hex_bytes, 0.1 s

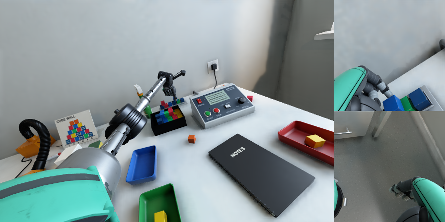R 241 605 -337, -24 94 -23, 67 33 66, 96, tips 15 -12 123, 21 106 124, 4 106 125, -13 107 122, -28 104 102. L -33 323 740, 9 99 9, 17 7 -98, 20, tips 15 -23 125, 15 -71 126, 6 -43 69, -10 -41 61, -22 -40 55. Base. Head 48 15. Camera 1122, -14 48 87, 96 27 0

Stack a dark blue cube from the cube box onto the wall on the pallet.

8008008008008008000008008008008008008008008008008008008008008008008057FC7D7800800800CC7800800800800800800800800800800800800800800800800800800800800
